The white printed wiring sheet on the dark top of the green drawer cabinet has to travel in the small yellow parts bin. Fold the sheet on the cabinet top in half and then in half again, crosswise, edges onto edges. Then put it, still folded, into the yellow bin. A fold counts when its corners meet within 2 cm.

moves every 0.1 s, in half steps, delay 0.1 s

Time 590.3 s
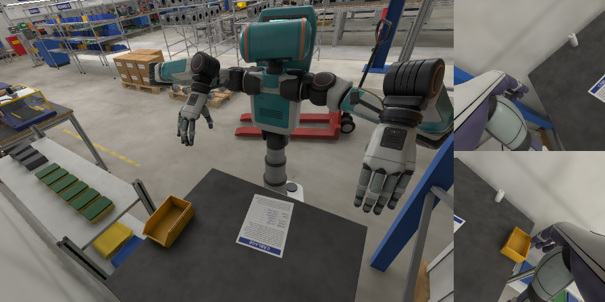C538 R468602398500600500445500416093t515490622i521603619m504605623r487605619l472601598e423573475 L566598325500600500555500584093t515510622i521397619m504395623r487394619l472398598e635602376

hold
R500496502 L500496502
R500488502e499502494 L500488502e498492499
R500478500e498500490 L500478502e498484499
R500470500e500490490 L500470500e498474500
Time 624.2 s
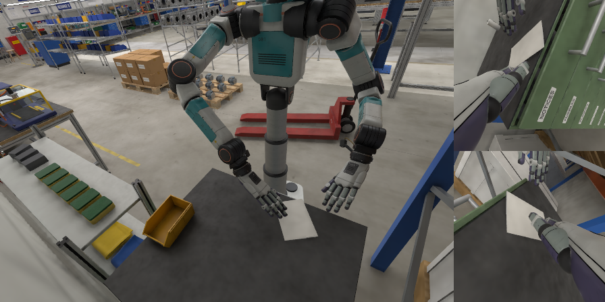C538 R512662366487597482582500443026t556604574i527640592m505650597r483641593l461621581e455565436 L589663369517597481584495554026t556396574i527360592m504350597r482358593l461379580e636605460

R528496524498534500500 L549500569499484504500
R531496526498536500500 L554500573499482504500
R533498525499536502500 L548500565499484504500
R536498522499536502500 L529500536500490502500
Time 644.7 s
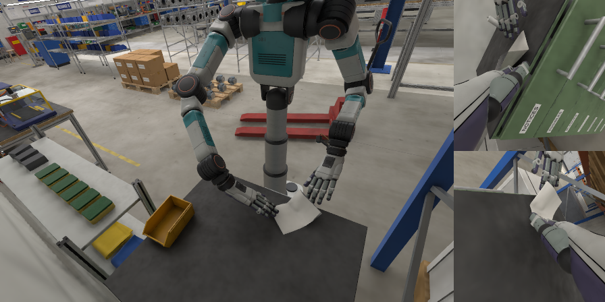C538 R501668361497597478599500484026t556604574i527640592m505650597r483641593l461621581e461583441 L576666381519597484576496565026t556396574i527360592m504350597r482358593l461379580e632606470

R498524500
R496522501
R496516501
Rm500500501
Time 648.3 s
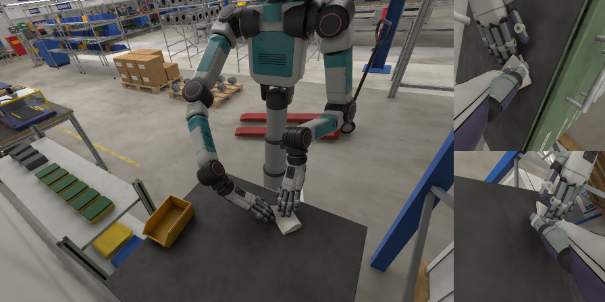C538 R501673362499597477599497484025t556604574i527640593m504649598r483641593l461621581e465586441 L550662373549587494569465563026t556396574i527360592m504350597r482358593l461379580e605621443

R500490500 L505514505
R486486495i502496503m500500499 L507510504
R473486490i501497502m500502498 L505508503m502501502
R466478487i500501498 Li501502503
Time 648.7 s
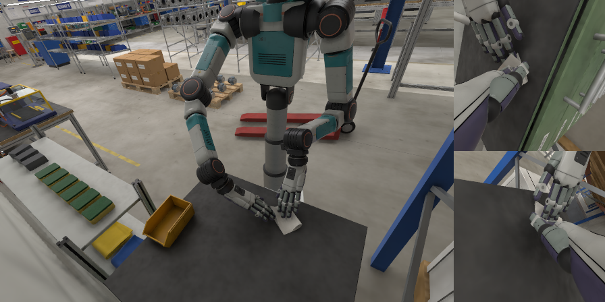C538 R499671361497597477599499484023t556604574i528636597m504648599r483641593l461621581e463585441 L551664374548588493570467563028t556396574i526358590m503349595r482358593l461379580e606621444

R471470488i499503497e483476496 L502506501503500495500m502502503
R484478493i499505495 Li502503504m503503503
R495492497m500501499 Lm503503504
Rm500500499 Li502503504
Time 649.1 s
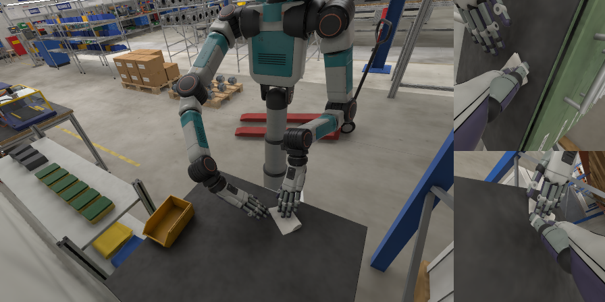C538 R494666359496597477599500484026t556604574i527639594m504650597r483641593l461621581e460581440 L551664373548588493570467563028t556396574i526359591m503349595r482358593l461379580e606621445

Ri500501498 Li502503504m503503504
Ri500500499 Lm504503503
R504500499 Li503503504m504502502
R525502494500506500500 Lm504503503
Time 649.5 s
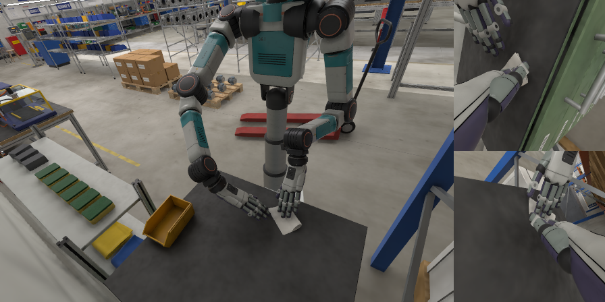C538 R494666359496597477599500484026t556604574i527640592m504650596r483641593l461621581e460581441 L551664373547588493570467563027t556396574i526359591m504350596r482358593l461379580e606621445

R547506489500510500500m500500501
R541514492500508500500 Li503503504
R522520499 Lm503503503
R508522500i500500501
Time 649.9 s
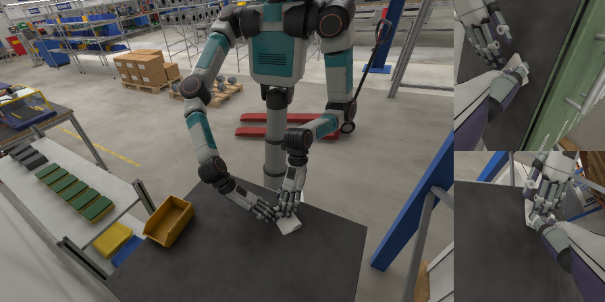C538 R501668358495597478598500478026t556604574i527640592m504650597r483641593l461621581e463582439 L551664373547588493570468563027t556396574i527359592m505350597r482358593l461379580e606621445

R500522500m500501499
R498520500m500500499 Lm502502503
R496518501 L505506503
R496514501i500499500m500499501 L500496500i502503503
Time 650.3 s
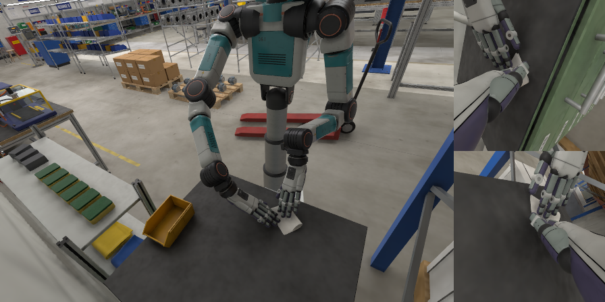C538 R502672358496597477598499478027t556604574i527641591m504651596r483641593l461621581e467585439 L551664373547588493570468563026t556396574i527360592m505351597r482358593l461379580e606621445

Ri500498502 L497484497i502503503
L497470497i502503501
Ri500496505m500497504 L500466502502500500500i500500499m499500500
Rm501496505 L512486516496500511500i498498497m498498498
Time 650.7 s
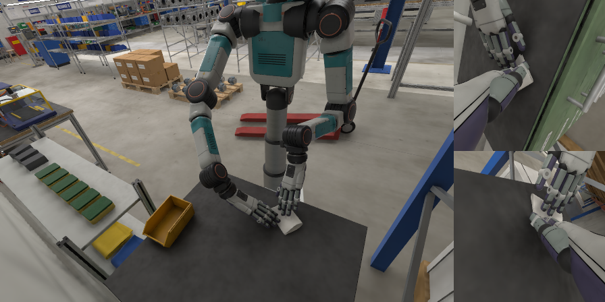C538 R501673358497597477598498479028t556604574i526643589m504652594r483641593l461621581e468586439 L550659373549587494570465563024t556396574i529363595m507352600r482358593l461379580e605621443

Ri501495506 L523508529493500522500i498498499
Rm501496505 L529518536490500529500i499499499
Ri501495507m501496506 L526518533490500527500i500499499m499499499
Ri501495507 L515510519493500516500
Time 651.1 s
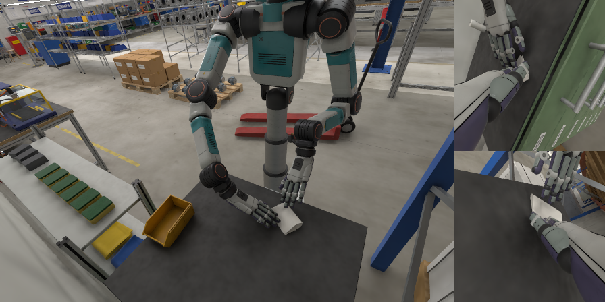C538 R502673358497597477598498478027t556604574i526642590m504651595r483641593l461621581e468586439 L555661379533594489574481564026t556396574i527361593m505350597r482358593l461379580e614618453

Rm501496505
Rm501496505
Ri501495506 L500500500
Rm501497503 L500502502
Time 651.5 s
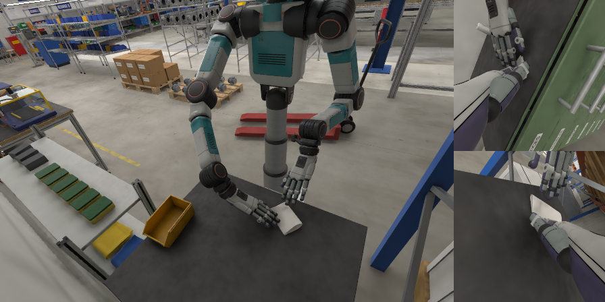C538 R502673358498597477598497479027t556604574i527641591m504650597r483641593l461621581e468586439 L555662381529595487575486565027t556396574i527360592m504350597r482358593l461379580e619616458

L502514501
Ri501495505m501497503 L506528501
Rm501496503 L509532502
L509528502
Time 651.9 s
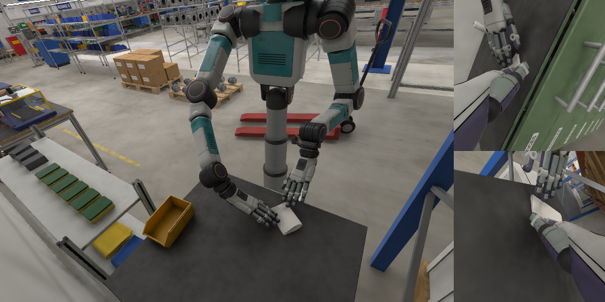C538 R502673358498597477598497478026t556604574i527641591m504650596r483641593l461621581e468586439 L556667381529595487575486565027t556396574i527360592m504350596r482358593l461379580e619615459

Ri501494506m501496504 L509526504
L510524506m501501501
L510522508i500502502m501502502
Ri501494507m501497505 L508520506m501504504
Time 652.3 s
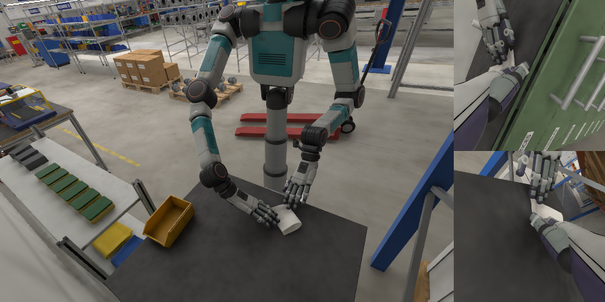C538 R502673358498597477598497478026t556604574i527640591m504649597r483641593l461621581e468586439 L558670382527595486575488565030t556396574i526357588m503347592r482358593l461379580e620614461

L505516505i501505507m502506507
L505510503505500495500i502504506m503507509
L500494498i503505507m503507509
Rm502496504 L494474493i503508510m503508510
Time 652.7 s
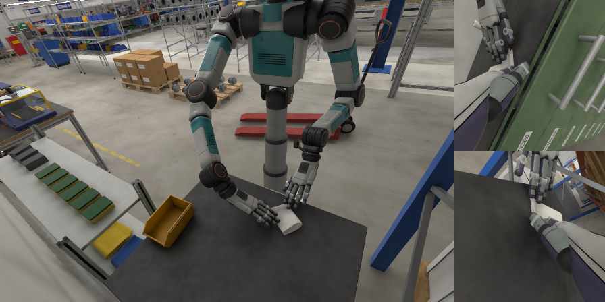C538 R502673358498597477598497478026t556604574i527640592m504650597r483641593l461621581e468586439 L558671382526595485575490565030t556396574i526356587m503347592r482358593l461379580e621614462

L495462495i502507509m502508509
Ri500494507m502497503 L498460492i500503503
Rm501497503 L503470469i499498498m499498498
L506486445
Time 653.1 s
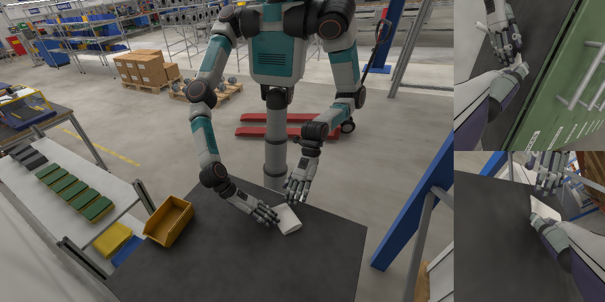C538 R502673358498597477598497478026t556604574i527640592m504649597r483641593l461621581e468586439 L557663380528595487575487565022t556396574i528363596m506355602r482358593l461379580e621615459

L508508455i499497497m499496496
L509524477i500498497
L509530496
L509528502m500499499
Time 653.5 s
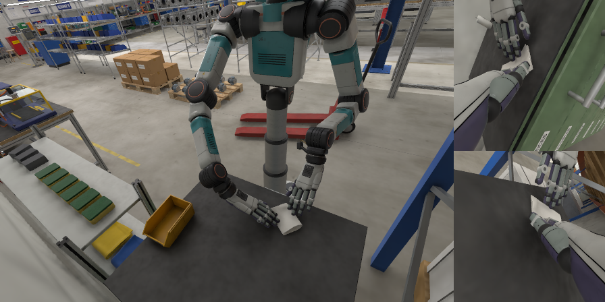C538 R502673358498597477598497479026t556604574i527640592m504649597r483641593l461621581e468586439 L559666372529595487575486565026t556396574i527360592m505351598r482358593l461379580e620616452

L509524504
Rm502498503 L508520506
L508518506i500501501
L508518506
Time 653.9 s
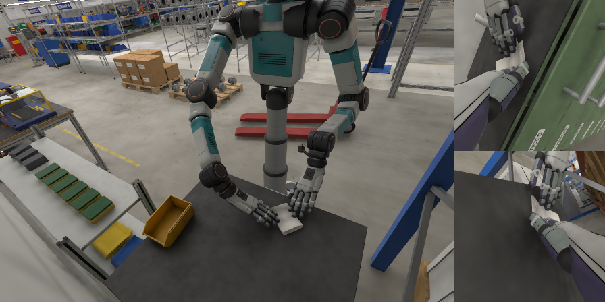C538 R502673358498597477598497478026t556604574i527640592m504649597r483641593l461621581e468586439 L561670373527595486575488565029t556396574i526357588m503348593r482358593l461379580e622615454

Ri501493508 Li501504504m501504504
Rm503498502 L502510501i501506507m502505506
L500494498i502507508m502506507
L497478497i502507509m503506508
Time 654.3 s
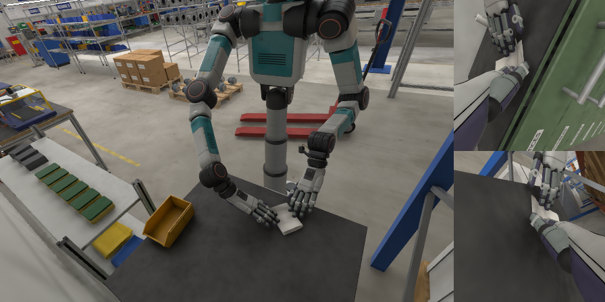C538 R502673358498597477598497478026t556604574i527640592m504650597r483641593l461621581e468586439 L560670373526595485575489565029t556396574i526357588m503348593r482358593l461379580e622615454

L497466495i502506507
L498460492i501504505m501502503
L501470471i499498499m499498498
Rm502498502 L505486450i499497497
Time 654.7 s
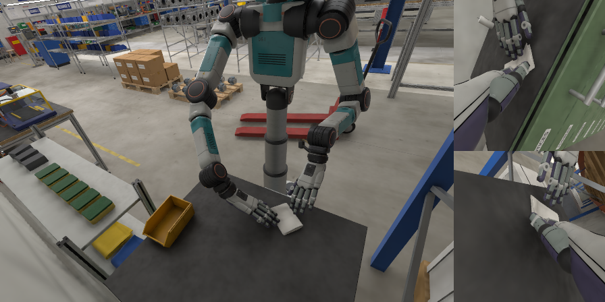C538 R502673358498597477598497478026t556604574i527640592m505649597r483641593l461621581e468586439 L560663372528595487575487565023t556396574i528364597m506353600r482358593l461379580e622615452

L508508457i499496496m499498497
Ri500492507 L509526479
L509530496i500498498
L509526502i500500499
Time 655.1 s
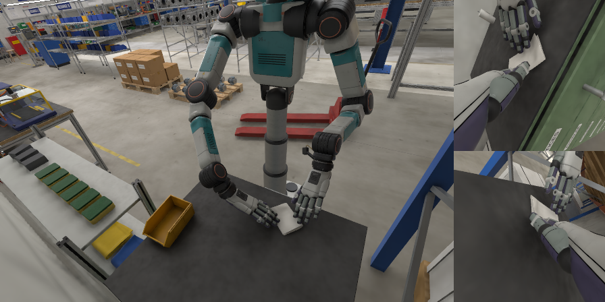C538 R502673358498597477598497479026t556604574i527640592m505649597r483641593l461621581e468586439 L562666364529595487575486565026t556396574i527360593m505351597r482358593l461379580e621615445

Rm501499502 L507524504
Ri500493508 L508522506
L508518506i500501502
L506518507i501503504m501502503
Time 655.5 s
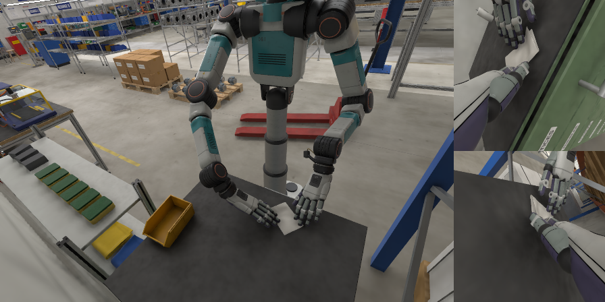C538 R502673358498597477598497478026t556604574i526640592m505650597r483641593l461621581e468586439 L563670365527595486575488565029t556396574i526357588m503348594r482358593l461379580e622615447

Ri501493508m501500500 Li502504506m501503505
Ri501493508 L505512503i502505507m502504506
Rm501500499 Li503506508m503505507
Li503505507m503506507
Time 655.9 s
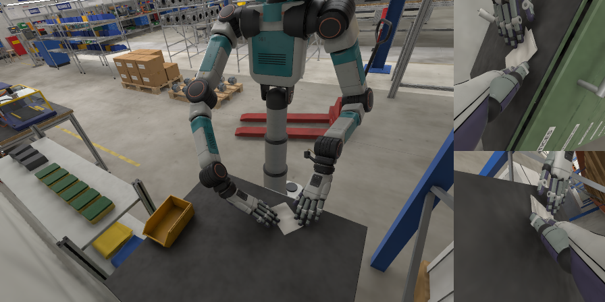C538 R502673358498597477598497478026t556604574i526640592m505650597r483641593l461621581e468586439 L563670365526595485575490565029t556396574i525357588m503348594r482358593l461379580e623615448

Rm500498501 Li504505507m503506507
Li504506507m503505506
Ri502492509m500499501 Lm503506507
R498506500m500499502 Li503507507
R500496500 Li503508509m503507508
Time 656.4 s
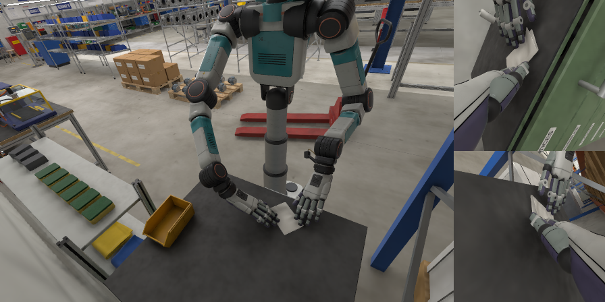C538 R502673358498597477598497478026t556604574i526640592m505649597r483641593l461621581e468586439 L563670365526595484575490565028t556396574i526358589m504348595r482358593l461379580e623615448

R501484498m499500500 Li503509509
R495474497m499501499
R491468496i501497503e472472496 Li503509509m502507508
R486464495i499504495 Li503508509m502507508
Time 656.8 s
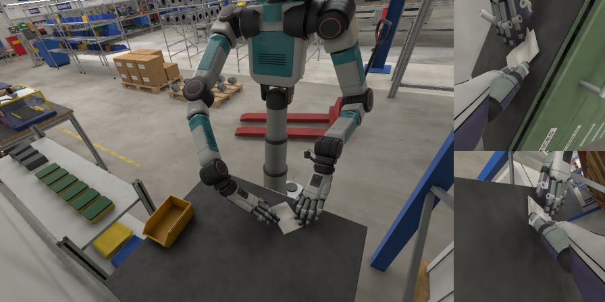C538 R502669358496597477598499478022t556604574i528634600m504649598r483641593l461621581e465584439 L563670365525595484575491565027t556396574i527359591m505349596r482358593l461379580e623615448

R486464495i499507493 Li503509510m502507508
R493476496
R498492499i500503496 Li503508509
hold
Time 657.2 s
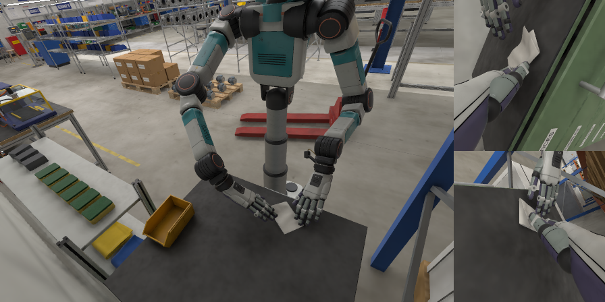C538 R499662357495597477598500478025t556604574i527639594m504650597r483641593l461621581e460579439 L563670365525596484575491565026t556396574i527360592m504350597r482358593l461379580e623615448

Ri500501498
hold
R500500502500498500500
R498502519500490500500
R498506535500484500500
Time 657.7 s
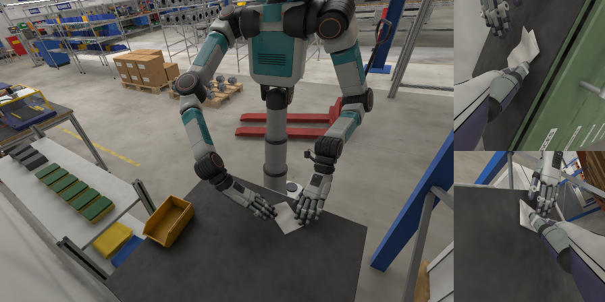C538 R499662358495597477598500480026t556604574i527641592m504650597r483641593l461621581e460579439 L563670365525596484576491565026t556396574i527360592m505350597r482358593l461379580e623615449

R500516527
R502526510
R504530499
R503528497 Li504508508
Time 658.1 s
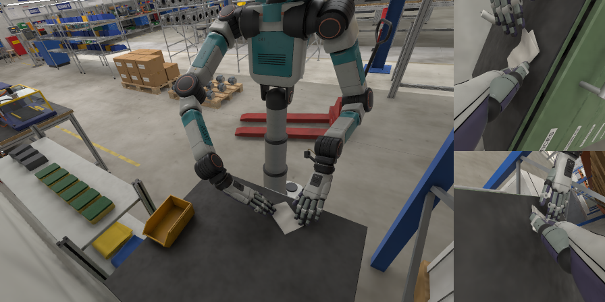C538 R499667362497597477599500486026t556604574i527641591m504650597r483641593l461621581e458581442 L563670365525596484575491565026t556396574i527360592m504350597r482358593l461379580e623615449

R500524500
R498520500 L505512505m502506506
R498518500 L502500501
R496516499 L498484499e486504485
